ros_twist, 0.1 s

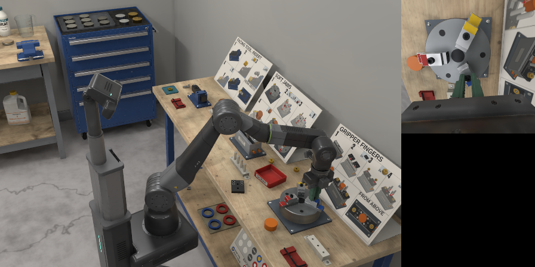R 537 -371 1014, -1 1 -100, 99 -13 -1, 12. Base. Camera -543 -1204 2168, 46 69 -56, 84 -54 1

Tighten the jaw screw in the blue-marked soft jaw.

twist: {linear: {x: -0.005, y: 0.004, z: -0.003}, angular: {x: 0.03, y: 0.03, z: -2.25}}
gripper: {position: 0.000}
cmd_vel: {linear: {x: 0.000, y: 0.000}, angular: {z: 0.00}}
